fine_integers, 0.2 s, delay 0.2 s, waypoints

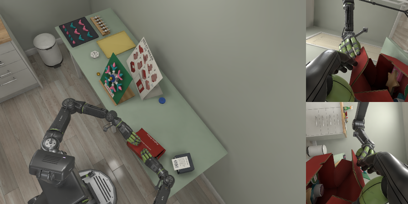R 529 -111 1003, 42 71 -57, -61 68 40, 95, tips 15 -8 124, 22 103 125, 4 101 125, -13 101 122, -28 101 104. L 510 37 1007, 55 -50 -67, 26 86 -43, 85, tips 15 3 125, 20 -98 125, 4 -97 125, -13 -97 121, -28 -98 106. Base. Camera 224 -346 2444, 34 34 -88, 82 -57 10
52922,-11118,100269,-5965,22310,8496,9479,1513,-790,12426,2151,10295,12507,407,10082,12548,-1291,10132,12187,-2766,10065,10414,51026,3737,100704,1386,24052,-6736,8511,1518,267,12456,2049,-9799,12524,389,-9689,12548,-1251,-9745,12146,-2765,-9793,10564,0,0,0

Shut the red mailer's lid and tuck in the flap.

52342,-11707,99017,-5823,21338,7519,9600,1418,-1050,12382,2115,10569,12485,405,10541,12552,-1294,10560,12191,-2766,10265,10314,50190,3688,99430,1668,24093,-5696,8886,1598,465,12577,2169,-10036,12642,388,-10202,12550,-1253,-10214,12149,-2767,-10138,10343,1,0,-4
